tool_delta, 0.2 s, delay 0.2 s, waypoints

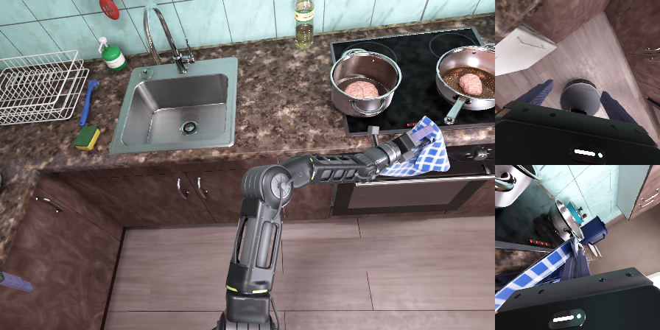R 424 838 597, 85 13 51, 29 -93 -24, 4. L -690 724 115, 0 100 0, 72 0 70, 110. Camera 1826, -12 84 53, 99 15 0

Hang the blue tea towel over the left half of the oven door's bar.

R482454506498496483496 L500500500
